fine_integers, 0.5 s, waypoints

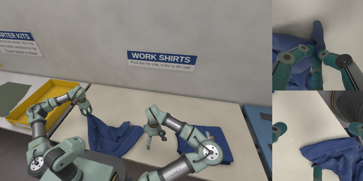R 362 -259 259, 0 0 -100, -36 93 0, 112, tips 0 -63 147, 55 32 146, -55 32 146. L 503 287 180, 1 0 -100, 70 71 1, 0, tips 0 4 147, 12 -6 149, -6 -5 149. Base. Camera -83 -312 1045, 72 22 -66, 26 -97 -4
36204,-25886,25917,5691,-30860,-11,11159,0,-6339,14651,5529,3220,14636,-5539,3207,14649,50282,28667,18012,11925,28972,94,24,0,366,14746,1173,-579,14872,-582,-494,14858,0,0,0

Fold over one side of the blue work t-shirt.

36157,-17470,23592,7443,-30513,-4,7290,0,-4956,14653,3452,2001,14636,-3517,2036,14650,55663,30824,17687,11553,28041,965,1072,0,-1232,13793,-1058,604,13477,1361,753,13425,-16,-8,-2
